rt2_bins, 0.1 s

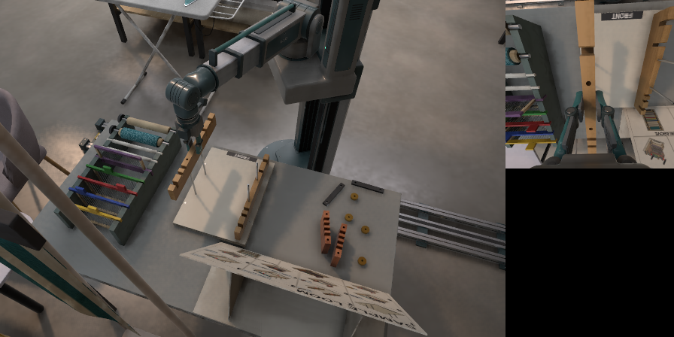R 515 425 215, 0 0 -100, -85 52 0, 17. Base. Camera 491 1188 1109, -13 -58 -81, -97 22 -1

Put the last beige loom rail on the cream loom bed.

0 128 128 126 128 128 128 255 128 128 128
